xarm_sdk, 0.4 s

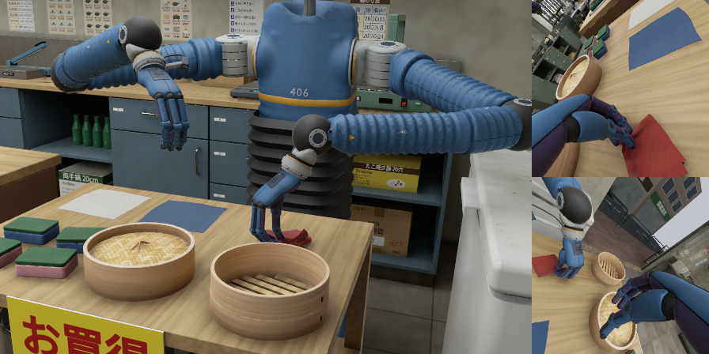R 768 -101 968, 6 7 -100, 65 76 9, 40, tips 14 14 144, 23 69 142, 6 69 142, -10 69 137. L 703 118 766, -10 13 -99, -59 79 17, 4, tips 15 -33 144, 23 -52 142, 6 -53 141, -11 -49 138. Camera 1719 409 1229, -91 -29 -30, -31 95 3
right.set_servo_cartesian([767.7, -101.0, 967.7, 175.0, 0.1, 139.4])
right.set_gripper_position(294)
right.move_thumb(14.5, 13.6, 144.4)
right.move_index(22.8, 68.7, 142.4)
right.move_middle(6.0, 68.8, 142.3)
right.move_ring(-10.4, 69.2, 137.4)
left.set_servo_cartesian([703.3, 118.0, 766.4, 170.4, 0.1, -143.2])
left.set_gripper_position(32)
left.move_thumb(14.8, -33.0, 144.1)
left.move_index(22.6, -51.8, 141.9)
left.move_middle(6.1, -52.9, 141.4)
left.move_ring(-10.6, -49.4, 137.7)

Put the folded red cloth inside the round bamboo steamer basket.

right.set_servo_cartesian([767.7, -100.9, 967.7, 174.9, 0.1, 139.4])
right.move_thumb(14.6, 13.5, 144.4)
right.move_index(22.8, 68.8, 142.4)
right.move_middle(6.0, 68.9, 142.2)
right.move_ring(-10.4, 69.0, 137.3)
left.set_servo_cartesian([698.3, 125.2, 779.0, 166.4, 0.1, -143.2])
left.set_gripper_position(0)
left.move_thumb(15.3, -46.0, 142.7)
left.move_index(21.4, -45.3, 139.5)
left.move_middle(6.1, -48.9, 140.3)
left.move_ring(-10.5, -46.1, 137.7)
